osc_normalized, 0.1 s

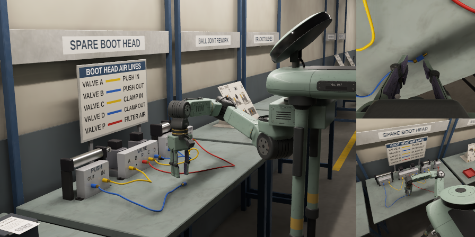R 554 168 64, 0 0 -100, -49 -87 0, 37. Base. Camera -225 1637 576, 46 -87 -18, -88 -47 -2

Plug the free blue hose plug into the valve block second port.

[0.000, 0.000, 0.000, -0.002, -0.002, 0.162, 0.38, 0.000, 0.000, 0.000]
